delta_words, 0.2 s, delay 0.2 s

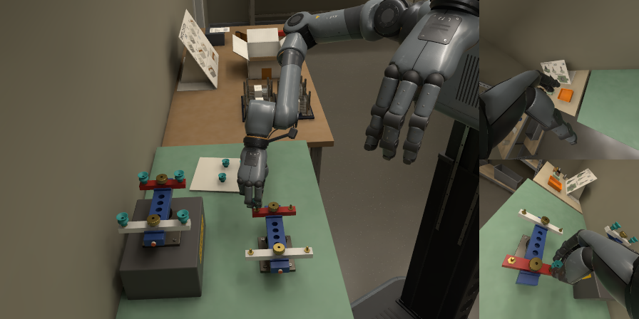R 15 744 867, 1 100 -1, -30 0 -95, 11, tips 16 32 123, 25 60 125, 6 61 124, -13 42 57. L 192 287 471, 0 100 0, 65 0 76, 96, tips 17 13 122, 29 -106 123, 6 -107 125, -18 -107 121. Base. Camera 875, -2 58 82, 100 4 0

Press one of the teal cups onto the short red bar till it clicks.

R left 2 down 6 near 1 close 11t503516495i499490496m500494497r500501500 L right 0 B500500500
